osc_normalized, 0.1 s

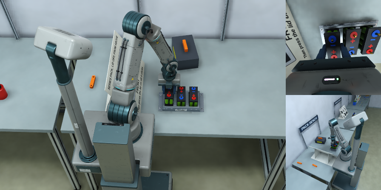R 356 -189 93, 0 0 -100, 4 -100 0, 44. Base. Camera -894 -258 1660, 61 10 -79, 10 -99 -5

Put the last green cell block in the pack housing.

[-0.006, -0.002, -0.015, 0.000, 0.000, 0.000, 0.46, 0.000, 0.000, 0.000]
